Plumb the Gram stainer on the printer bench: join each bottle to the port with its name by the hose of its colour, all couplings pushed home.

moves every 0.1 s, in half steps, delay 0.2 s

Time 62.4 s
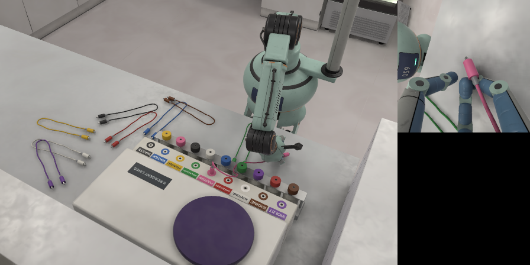C545 R570753478539576551453564440009t500481646i504503642m513496626e564653513

Rt500502499
Rt500504497
Rt500505497
R500498500t500470505i510505503m473513519
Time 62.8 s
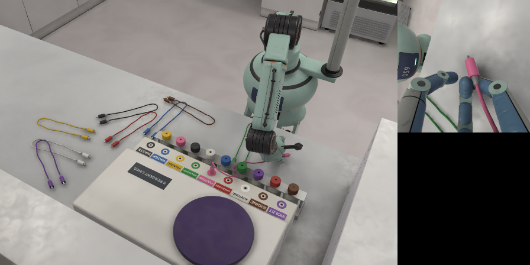C545 R570753478539576551453564440009t500482646i503503642m514495625e564653513

R501492499t500460505i498498495m481508515
R500488500t500478503i484489483m495501505
R500486500t500508497i474482474m514493487
R499486501i477485478m519492483
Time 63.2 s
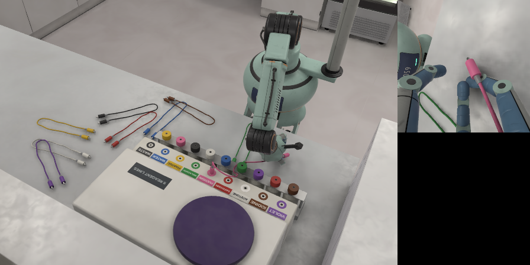C545 R571752477539577551453564440023t500454650i507506642m498500638e564653513

R500486500i481489482m517498487
R500486500t500476501i523511512m471519520
R500486500t500509500m467520525
R500488500m468520523
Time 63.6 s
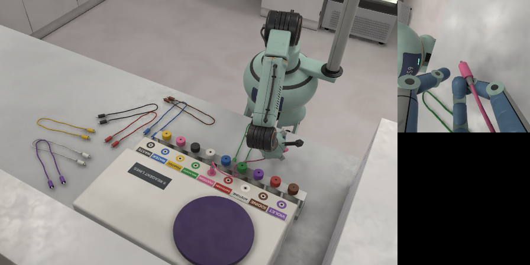C545 R570748477539577551453564440020t500467647i496498634m512487621e564651514

R500492500t500523496m486514508
hold
hold
Rt500499500i501500500
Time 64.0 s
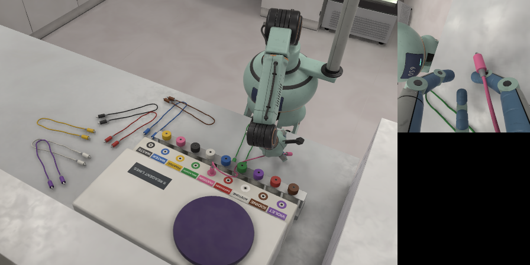C545 R570746478539577551453564440028t500478647i519512647m480510647e564649515

hold
hold
R501502499t500490500i508505500m492505500
R504506496t500478500i519510500m481511500
R506508494t500474500i523513500m477513500
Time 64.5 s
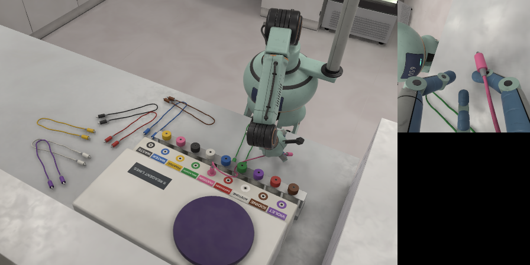C545 R570746478539576551453564440030t500477646i520512647m480511647e564650515

R506506494
R504504496
R503504497
hold
